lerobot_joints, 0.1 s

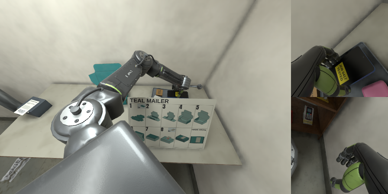R joints 7 61 -105 91 -64 -49 139, 115 -329 601, 0 0 -100, 98 19 0, 42, tips 15 18 124, 21 75 125, 4 75 125, -13 76 122, -27 78 109. L joints 87 32 -121 71 55 -57 99, 624 292 863, 0 1 -100, -79 -62 -1, 68, tips 15 -6 124, 21 -89 125, 3 -89 125, -13 -84 121, -28 -84 109. Torso joints 471. Base. Head 49 49. Camera 74 58 1438, 44 50 -75, 75 -66 0
{"right_j1.pos": 7.5, "right_j2.pos": 60.9, "right_j3.pos": -105.2, "right_j4.pos": 90.8, "right_j5.pos": -64.1, "right_j6.pos": -49.2, "right_j7.pos": 138.7, "right_grip.pos": 43, "right_thumb_x.pos": 15.0, "right_thumb_y.pos": 18.2, "right_thumb_z.pos": 123.9, "right_index_x.pos": 20.9, "right_index_y.pos": 74.8, "right_index_z.pos": 125.3, "right_middle_x.pos": 4.1, "right_middle_y.pos": 75.0, "right_middle_z.pos": 125.1, "right_ring_x.pos": -12.7, "right_ring_y.pos": 75.7, "right_ring_z.pos": 121.7, "right_little_x.pos": -27.4, "right_little_y.pos": 77.5, "right_little_z.pos": 109.4, "left_j1.pos": 87.4, "left_j2.pos": 32.3, "left_j3.pos": -120.6, "left_j4.pos": 71.1, "left_j5.pos": 54.8, "left_j6.pos": -57.3, "left_j7.pos": 99.3, "left_grip.pos": 71, "left_thumb_x.pos": 15.4, "left_thumb_y.pos": -6.1, "left_thumb_z.pos": 124.4, "left_index_x.pos": 20.8, "left_index_y.pos": -88.9, "left_index_z.pos": 125.2, "left_middle_x.pos": 3.4, "left_middle_y.pos": -89.5, "left_middle_z.pos": 125.4, "left_ring_x.pos": -12.7, "left_ring_y.pos": -84.4, "left_ring_z.pos": 121.2, "left_little_x.pos": -27.8, "left_little_y.pos": -84.5, "left_little_z.pos": 109.0, "t1.pos": 471.5, "forward.pos": 0.0, "left.pos": 0.0, "turn_left.pos": 0.0, "pan.pos": 48.6, "tilt.pos": 48.7}

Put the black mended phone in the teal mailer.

{"right_j1.pos": 7.5, "right_j2.pos": 60.8, "right_j3.pos": -105.3, "right_j4.pos": 90.7, "right_j5.pos": -64.2, "right_j6.pos": -49.2, "right_j7.pos": 138.7, "right_grip.pos": 44, "right_thumb_x.pos": 15.1, "right_thumb_y.pos": 18.0, "right_thumb_z.pos": 124.0, "right_index_x.pos": 21.7, "right_index_y.pos": 75.3, "right_index_z.pos": 125.4, "right_middle_x.pos": 4.1, "right_middle_y.pos": 75.0, "right_middle_z.pos": 125.1, "right_ring_x.pos": -12.8, "right_ring_y.pos": 75.5, "right_ring_z.pos": 121.6, "right_little_x.pos": -27.2, "right_little_y.pos": 78.3, "right_little_z.pos": 109.3, "left_j1.pos": 88.5, "left_j2.pos": 33.0, "left_j3.pos": -120.2, "left_j4.pos": 72.3, "left_j5.pos": 55.3, "left_j6.pos": -58.3, "left_j7.pos": 98.7, "left_grip.pos": 56, "left_thumb_x.pos": 16.5, "left_thumb_y.pos": -38.8, "left_thumb_z.pos": 119.1, "left_index_x.pos": 20.6, "left_index_y.pos": -68.0, "left_index_z.pos": 124.1, "left_middle_x.pos": 3.8, "left_middle_y.pos": -78.6, "left_middle_z.pos": 124.2, "left_ring_x.pos": -13.0, "left_ring_y.pos": -81.5, "left_ring_z.pos": 121.2, "left_little_x.pos": -27.8, "left_little_y.pos": -84.5, "left_little_z.pos": 108.9, "t1.pos": 471.5, "forward.pos": -0.1, "left.pos": 0.1, "turn_left.pos": 0.0, "pan.pos": 48.5, "tilt.pos": 48.7}
